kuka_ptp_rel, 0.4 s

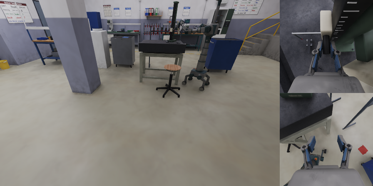R joints 115 75 -106 145 -117 68 66, 421 -242 1171, 65 14 -75, 18 -98 -2, 68. L joints 80 18 -46 70 -145 88 35, 735 171 1256, 70 3 -72, 5 -100 1, 23. Torso joints 464. Base. Camera -799 2946 1459, 58 -61 -54, -73 -69 0

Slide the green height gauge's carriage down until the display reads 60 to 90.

L: PTP_REL {A1 -3.96, A2 1.20, A3 -1.02, A4 2.34, A5 -1.20, A6 -2.52, A7 1.65}
L: GRIP(14.6)
